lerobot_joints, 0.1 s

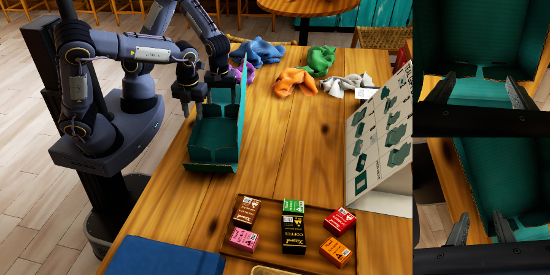R joints -18 28 18 100 -27 67 -41, 406 -41 137, 0 1 -100, 100 -2 0, 38. L joints 0 29 20 102 -33 61 -43, 444 137 84, 0 -1 -100, -98 -17 0, 79. Torso joints 430. Base. Camera 842 -902 808, -33 71 -63, 93 35 -9
{"right_j1.pos": -17.7, "right_j2.pos": 27.9, "right_j3.pos": 18.1, "right_j4.pos": 99.9, "right_j5.pos": -26.7, "right_j6.pos": 67.4, "right_j7.pos": -40.8, "right_grip.pos": 34, "left_j1.pos": 0.5, "left_j2.pos": 29.4, "left_j3.pos": 20.3, "left_j4.pos": 102.2, "left_j5.pos": -33.1, "left_j6.pos": 61.1, "left_j7.pos": -42.8, "left_grip.pos": 72, "t1.pos": 430.0, "forward.pos": 0.0, "left.pos": 0.0, "turn_left.pos": 0.0}

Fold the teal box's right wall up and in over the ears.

{"right_j1.pos": -15.7, "right_j2.pos": 26.4, "right_j3.pos": 15.6, "right_j4.pos": 99.7, "right_j5.pos": -25.6, "right_j6.pos": 66.9, "right_j7.pos": -36.4, "right_grip.pos": 34, "left_j1.pos": 0.5, "left_j2.pos": 29.9, "left_j3.pos": 20.0, "left_j4.pos": 102.8, "left_j5.pos": -33.6, "left_j6.pos": 60.1, "left_j7.pos": -42.4, "left_grip.pos": 72, "t1.pos": 429.5, "forward.pos": -0.2, "left.pos": -0.1, "turn_left.pos": 0.0}
